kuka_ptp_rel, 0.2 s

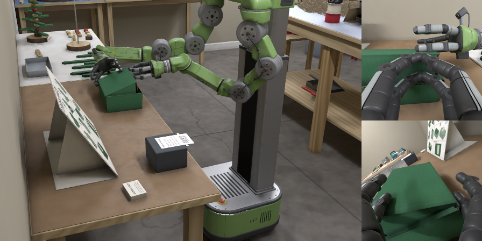R joints 17 28 40 26 127 -123 74, 650 -110 945, 14 99 -10, 87 -17 -47, 112, tips 19 -64 147, 18 63 147, -18 63 146, -18 -64 147. L joints -50 -31 59 85 -43 -56 157, 535 -91 944, 98 -18 -10, -18 -98 0, 0, tips 18 3 146, 18 -6 146, -18 -4 146, -18 5 146. Torso joints 576. Base. Camera 1068 1708 1574, -36 -83 -42, -92 40 1

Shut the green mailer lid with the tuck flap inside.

R: PTP_REL {A1 0.16, A2 -0.83, A3 -0.01, A4 0.99, A5 0.12, A6 0.14, A7 -2.35}
L: PTP_REL {A1 -0.87, A2 -1.21, A3 0.13, A4 1.33, A5 -0.26, A6 -0.95, A7 0.58}
